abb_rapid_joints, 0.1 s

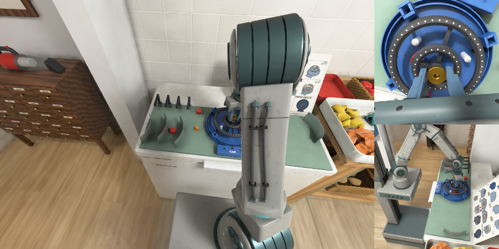R joints -29 26 -34 113 20 47 140, 514 8 96, 0 0 -100, -40 92 0, 31. Torso joints 505. Base. Camera -1 160 660, 62 8 -78, 13 -99 0
MoveAbsJ [-28.9,26.3,-34.4,112.7,19.8,46.9,140.2], vmax, fine, tool0;
g_MoveTo 31.2;
Set_torso [505.1];
Set_base [0.0,0.0,0.0];

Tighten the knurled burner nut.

g_MoveTo 1.5;
